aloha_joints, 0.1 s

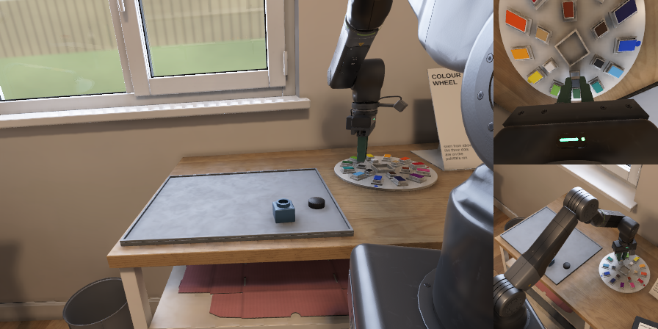R joints -11 65 60 0 55 116, 698 62 45, 0 0 -100, -97 26 0, 15. Torso joints 473. Base. Camera -145 159 312, 91 27 -32, 26 -96 -7
[-0.198, 1.141, 1.039, 0.002, 0.961, 2.032, 0.14, 0.473, 0.000, 0.000, 0.000]

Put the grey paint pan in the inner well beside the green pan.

[-0.198, 1.153, 1.039, -0.010, 0.948, 2.047, 0.09, 0.473, 0.000, 0.000, 0.000]
